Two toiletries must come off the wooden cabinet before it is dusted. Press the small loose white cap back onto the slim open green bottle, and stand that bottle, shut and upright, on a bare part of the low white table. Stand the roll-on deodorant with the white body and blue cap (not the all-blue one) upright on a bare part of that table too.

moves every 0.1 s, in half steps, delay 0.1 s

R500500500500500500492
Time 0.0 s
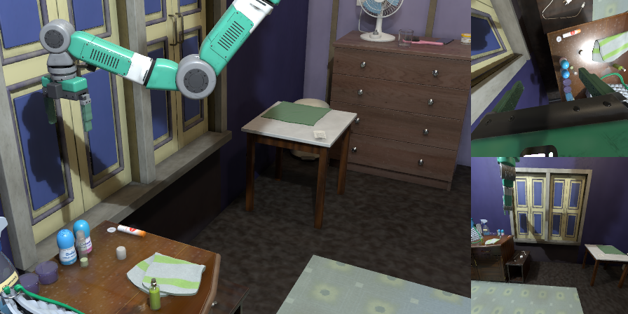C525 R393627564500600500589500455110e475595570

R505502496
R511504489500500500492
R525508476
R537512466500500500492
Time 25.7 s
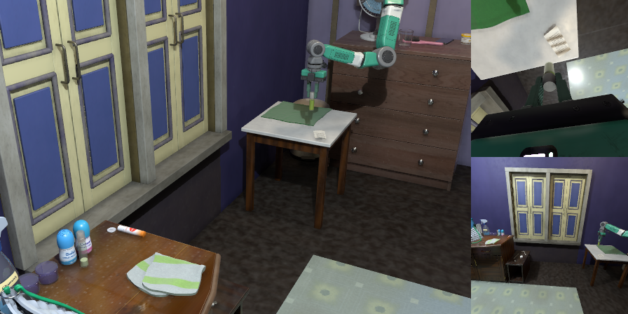C525 R591698849498600496589499455024e676653866

R453542564
R460548556
R470558543
R481562527
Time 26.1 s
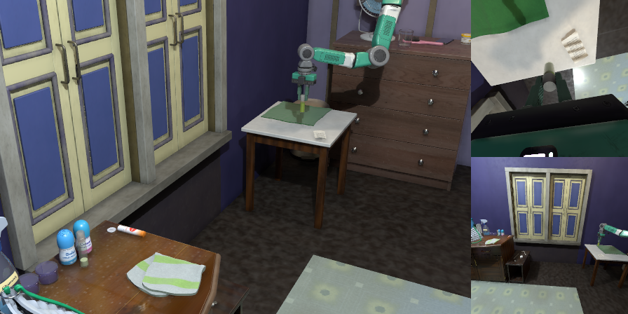C525 R582706861499600496589499455024e669653869

R491562515
R496556505e498500504
R500548503e498498501
R500540500
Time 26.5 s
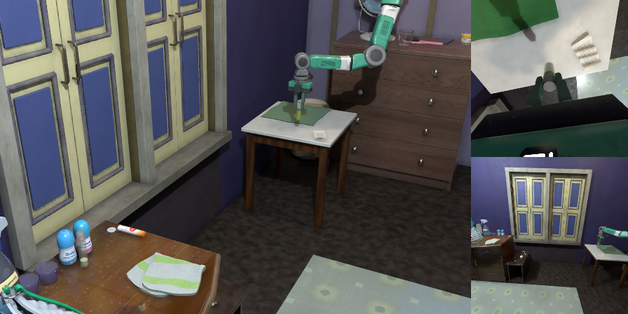C525 R580717865498600496589500455024e667653871

R500528500
R500520500
hold
hold
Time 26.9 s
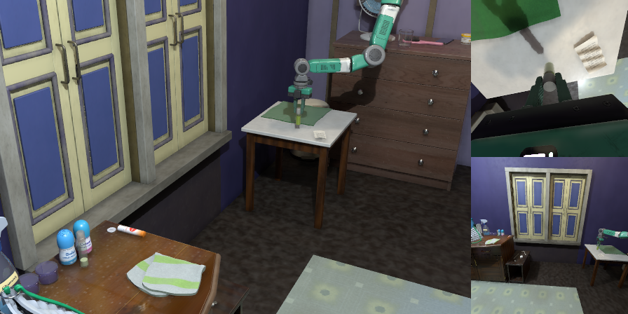C525 R580724865498600496589500455024e666653871

hold
R501504502
R501508502
R501514502
R500518500
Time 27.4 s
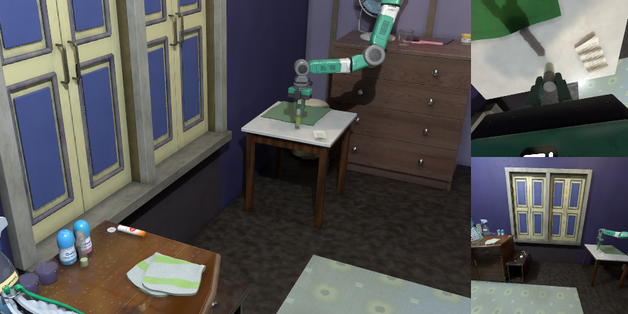C525 R580725866498600496589500455024e666653871

R500524500
R500526500
R500526500
R500522500
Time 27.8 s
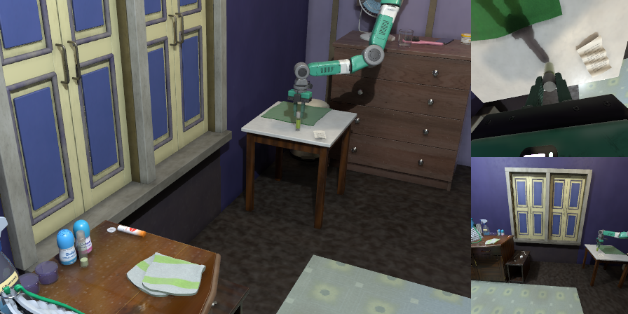C525 R580729866498600496589500455024e665653871

R500518500
R500512500
hold
hold
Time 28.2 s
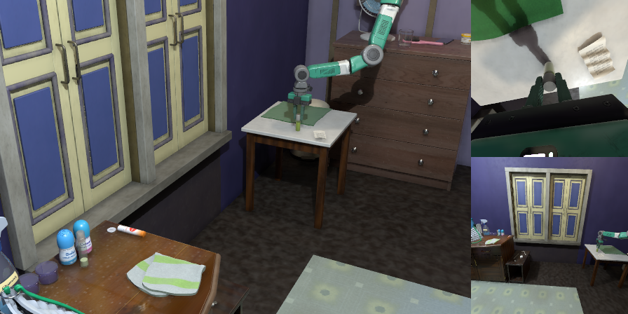C525 R580732866498600496589500455024e665652872

hold
R502506499
R502504499500500500514
R502504499500500500508
R500504500
hold
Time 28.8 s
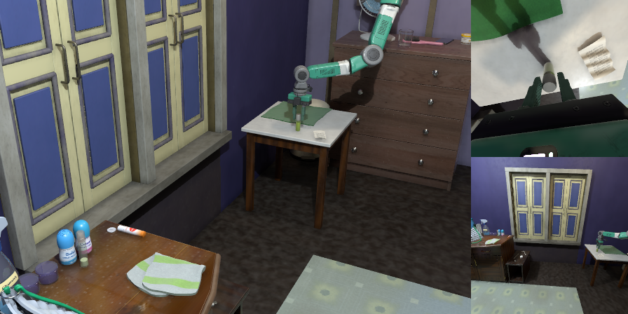C525 R580732865499600496589500455032e665652872

R500498500498500501514
hold
R501500502500500500500
hold
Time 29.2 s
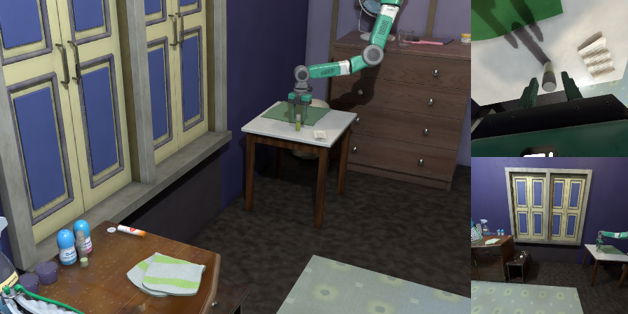C525 R580732865498600495589500455046e665653872

R500500500500500500512
hold
hold
R498500501
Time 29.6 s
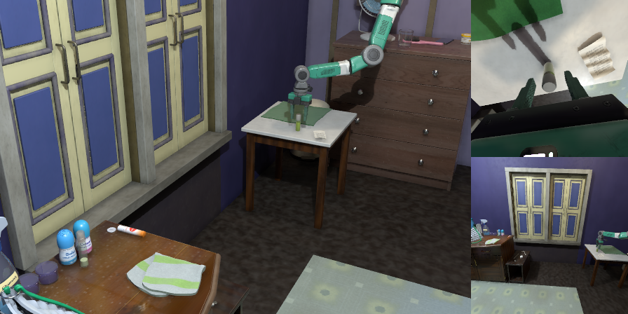C525 R580732865498600496589500455058e665653872

R498498501500500500505
R500494500
R500486500500500500504
R500468500
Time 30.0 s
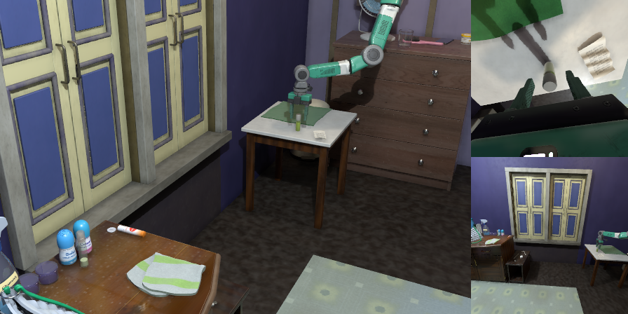C525 R580731866498600496589500455067e665653872

R498446501500500500503
R497426502e509500488
R495416504502500499503e503496485
R487408510e491490482
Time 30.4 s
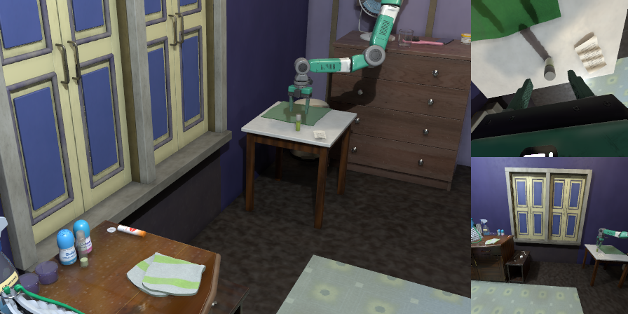C525 R580721866498600495589500455073e667653871

R479404519502500499503e478484481
R470406526502500499500
R465406530503500498500
R464408528503500498500
